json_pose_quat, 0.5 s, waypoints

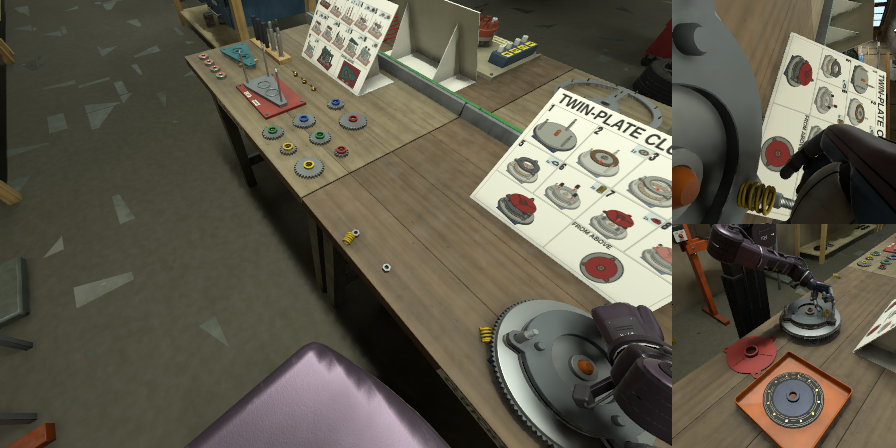R 527 -164 960, 56 -47 -68, 64 77 0, 28, tips 12 11 104, 13 67 106, 5 36 62, -8 34 55, -18 33 50. Base. Head 50 55. Camera 97 53 1433, 37 44 -82, 77 -64 0
{"arm": {"position": [0.527, -0.164, 0.960], "rotation": [0.377, 0.311, 0.861, -0.138], "gripper": 0.028, "thumb": [0.012, 0.011, 0.104], "index": [0.013, 0.067, 0.106], "middle": [0.005, 0.036, 0.062], "ring": [-0.008, 0.034, 0.055], "little": [-0.018, 0.033, 0.050]}, "base": [0.000, 0.000, 0.000], "head": [0.872, 0.958]}

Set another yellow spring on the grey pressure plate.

{"arm": {"position": [0.524, -0.158, 0.978], "gripper": 0.029, "thumb": [0.013, 0.011, 0.104], "index": [0.013, 0.068, 0.106]}}
